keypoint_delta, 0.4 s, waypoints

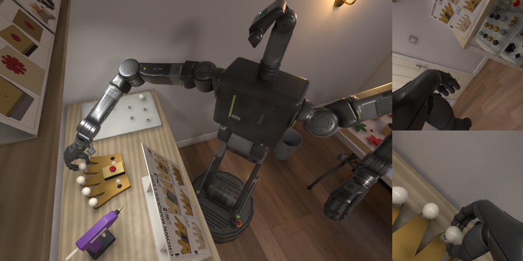R -498 834 482, 0 100 0, -87 0 -50, 29, tips 14 19 125, 24 64 125, 6 61 126, -10 40 66, -22 39 59. L 566 734 258, 4 89 -45, 94 11 32, 60, tips 15 -9 124, 21 -84 125, 4 -84 125, -12 -85 122, -27 -84 111. Base. Camera 896, 4 75 66, 100 -5 0

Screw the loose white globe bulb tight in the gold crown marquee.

R501499501488501469511501529t503522495i498491497m500491495r500500496l501500497 L500500500501500500501500500t500500500i500500500m500500500r500499500l499497498 B500500500
